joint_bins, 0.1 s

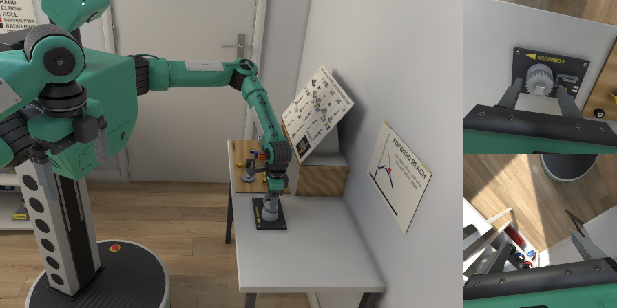R joints 134 69 -93 116 -58 116 -126, 400 -360 524, 1 -1 -100, 0 100 -1, 110. L joints 88 44 -111 93 87 -67 75, 608 270 74, 0 0 -100, -43 90 0, 63. Torso joints 587. Base. Camera 822 -742 903, -30 79 -53, 92 39 6

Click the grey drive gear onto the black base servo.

128 128 128 128 128 128 128 255 131 134 129 134 128 125 128 146 128 128 128 128
